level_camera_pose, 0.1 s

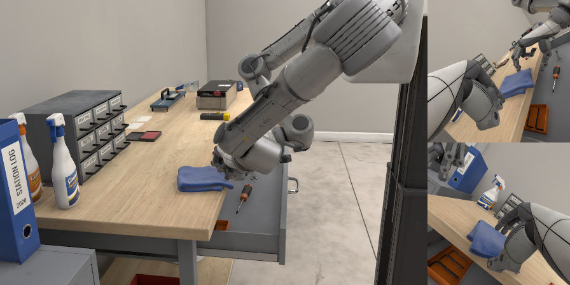R 59 474 1181, -56 83 -3, -83 -56 -3, 61, tips 12 12 134, 26 90 136, 7 90 136, -11 44 71. L 24 431 1001, -20 88 42, 38 47 -80, 0, tips 23 -48 87, 19 -52 135, 7 -47 80, -11 -43 71. Camera 688, -1 32 95, 100 3 0
R515618545444583497417444497061t500500500i500500500m500500500r500500500 L506608500480588542538547420000t500500500i500500500m500500500r500500500

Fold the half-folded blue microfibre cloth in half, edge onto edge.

R519624545431572496428431495061
